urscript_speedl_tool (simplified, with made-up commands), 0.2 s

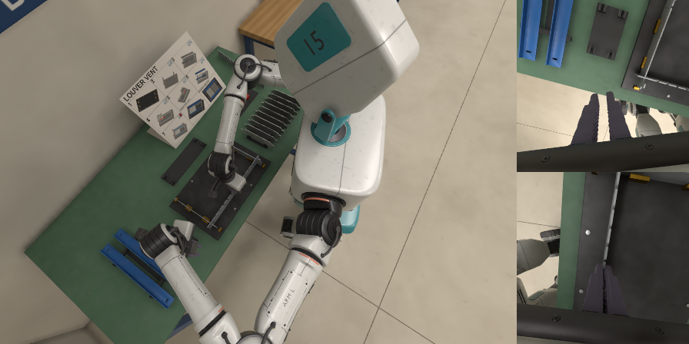R -161 884 293, 0 100 0, -84 0 54, 2. L -261 776 55, 0 100 0, 15 0 99, 14. Base. Camera 929, -7 92 38, 100 7 0

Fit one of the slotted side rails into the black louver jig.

right: speedl(in_tool([0.001, 0.002, 0.025, 0.00, 0.00, 0.00]), a=5)
right: rq_move(255)
left: speedl(in_tool([0.000, 0.000, 0.000, 0.00, 0.00, 0.00]), a=5)
left: rq_move(227)
set_base([0.000, 0.000, 0.00])
